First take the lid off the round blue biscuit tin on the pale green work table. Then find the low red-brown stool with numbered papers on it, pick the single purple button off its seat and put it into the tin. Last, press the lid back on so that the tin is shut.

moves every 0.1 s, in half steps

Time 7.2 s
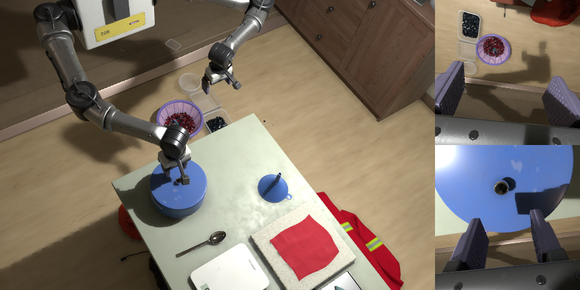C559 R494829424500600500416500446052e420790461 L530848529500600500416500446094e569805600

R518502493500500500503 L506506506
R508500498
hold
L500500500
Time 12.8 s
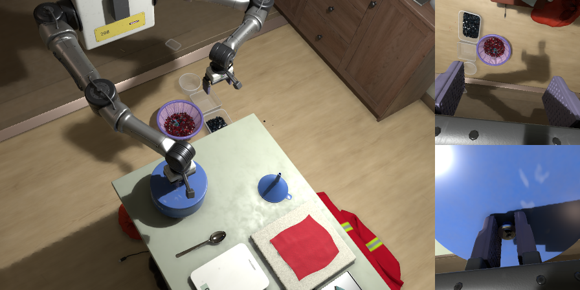C559 R497842419500600500416500447020e432795469 L531848530500600500416500446094e569805602

R500492500
R500492500
R500492500
R500492500
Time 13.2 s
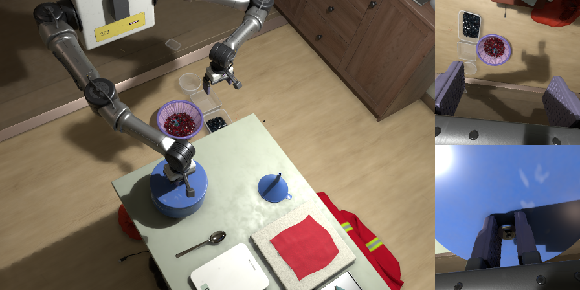C559 R497841420500600500416500446020e432794469 L531848530500600500416500446094e569805602

R500492500
R500492500
R500492500
R500494500
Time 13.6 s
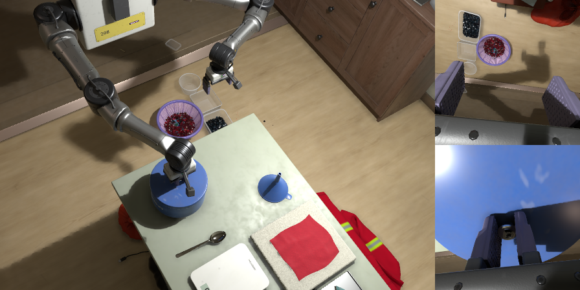C559 R497839420500600500416500446020e432794468 L531848530500600500416500446094e569805602

R500494500
hold
hold
hold
R500496500 L500504500
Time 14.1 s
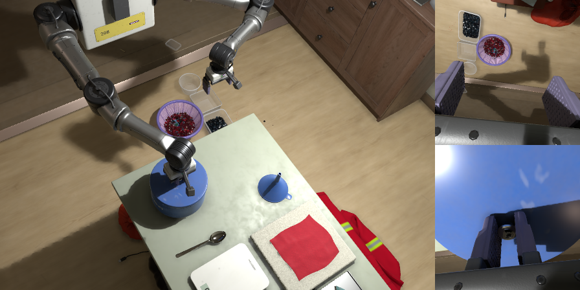C559 R497839420500600500416500446020e432793468 L531848530500600500416500446094e569805602

R498492498 L502510500
R496484498 L502518502
R492476498 L502526504500500500496e500502506
R490468496 L502536506
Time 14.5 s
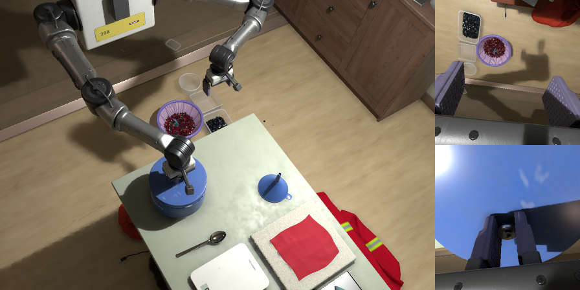C559 R496835419500600500416500447020e431792467 L531852531500600500416500446094e569806603

R486462493 L502546506500500500492
R476462491 L504556508
R463464488 L504564510500500500494
R453470484 L505568512
